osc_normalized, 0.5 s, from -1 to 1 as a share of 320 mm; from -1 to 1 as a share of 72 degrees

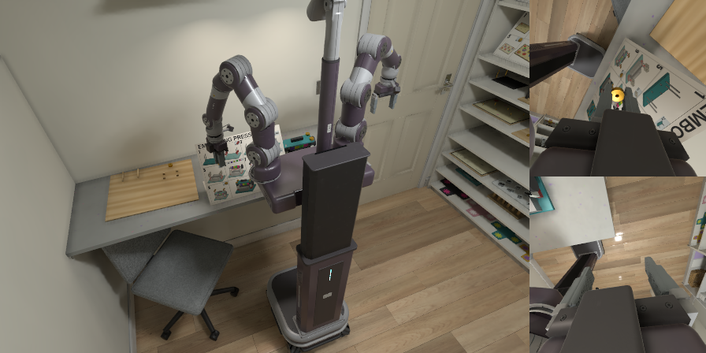R 229 -469 329, 0 -1 -100, 0 -100 1, 94. L 267 329 227, 0 0 -100, 94 34 0, 22. Base. Camera -881 484 1094, 73 -23 -65, -34 -94 -5

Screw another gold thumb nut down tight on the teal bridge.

[0.000, -0.003, -0.001, 0.000, 0.000, 0.000, -0.99, 0.000, -0.001, 0.001, 0.000, 0.000, 0.000, 1.00, -0.047, -0.487, 0.000]
